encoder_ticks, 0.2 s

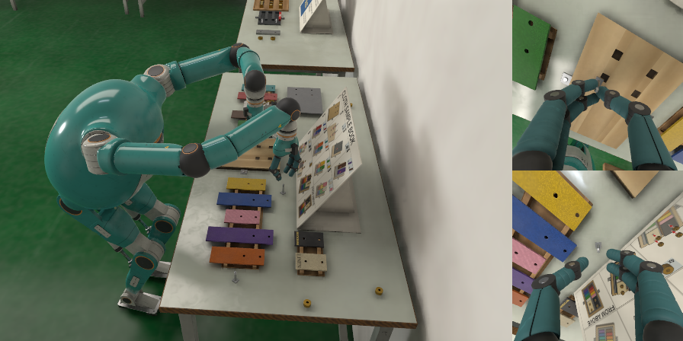R joints 129 44 -71 61 96 -103 -6, 631 -104 937, 0 0 -100, 62 79 0, 26, tips 0 -22 146, 12 21 147, -12 21 147. L joints 125 59 -70 103 -78 103 14, 495 120 911, 0 9 -100, 52 -85 -8, 0, tips 0 7 145, 12 -8 146, -12 -4 145. Torso joints 325. Base. Camera 733 -1143 1813, -14 76 -64, 98 19 1
3512,2551,1238,2740,3144,874,1984,26,0,-22,146,12,21,147,-12,21,147,3473,2718,1250,3215,1164,3215,2208,0,0,7,145,12,-8,146,-12,-4,145,325,0,0,2048

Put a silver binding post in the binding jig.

3512,2551,1238,2740,3144,875,1984,26,0,-22,146,12,21,147,-12,21,147,3474,2700,1246,3196,1153,3213,2211,0,0,2,142,12,-1,143,-12,-4,144,325,0,0,2048
